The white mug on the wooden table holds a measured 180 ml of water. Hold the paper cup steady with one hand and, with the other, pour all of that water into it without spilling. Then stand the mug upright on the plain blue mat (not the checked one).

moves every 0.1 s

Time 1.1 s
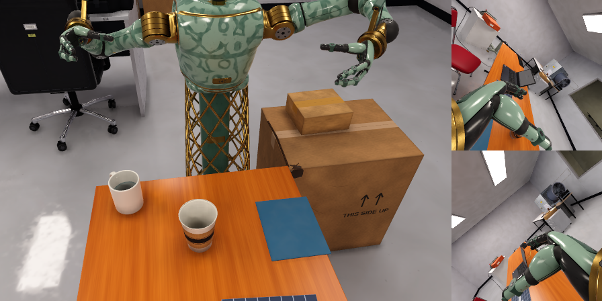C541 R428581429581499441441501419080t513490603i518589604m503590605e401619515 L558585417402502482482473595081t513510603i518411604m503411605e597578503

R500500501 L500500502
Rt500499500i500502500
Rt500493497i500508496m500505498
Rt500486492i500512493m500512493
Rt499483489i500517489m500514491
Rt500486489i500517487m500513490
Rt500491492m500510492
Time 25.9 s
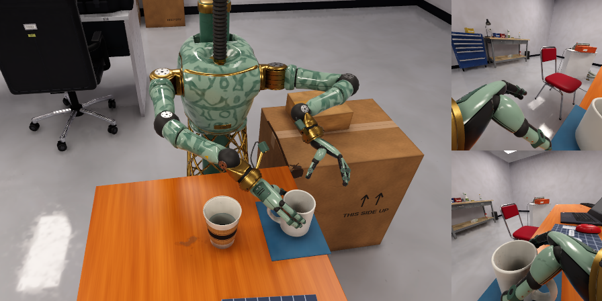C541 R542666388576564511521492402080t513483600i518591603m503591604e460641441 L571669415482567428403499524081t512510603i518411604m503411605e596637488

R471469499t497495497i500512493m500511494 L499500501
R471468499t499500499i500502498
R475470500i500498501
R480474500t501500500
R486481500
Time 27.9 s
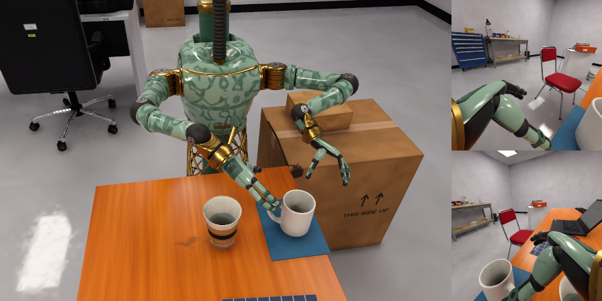C541 R526647386576564511521492402080t513477596i518601597m503602598e447632441 L571669415482567428403500524081t512510603i518411604m503411605e597637489

hold
hold
hold
hold
hold
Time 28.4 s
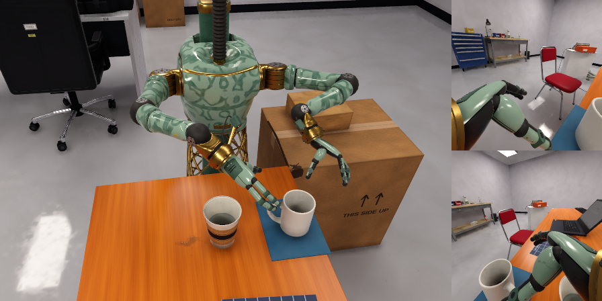C541 R526647386576564511521492402080t513477596i518601597m503602598e447632441 L571669415482567428403500524081t512510603i518411604m503411605e597637489

hold
hold
hold
hold
hold
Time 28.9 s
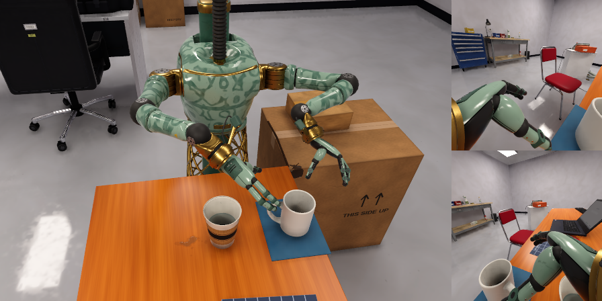C541 R526647386576564511521492402080t513477596i518601597m503602598e447632441 L571669415482567428403500524081t512510603i518411604m503411605e597637489

done
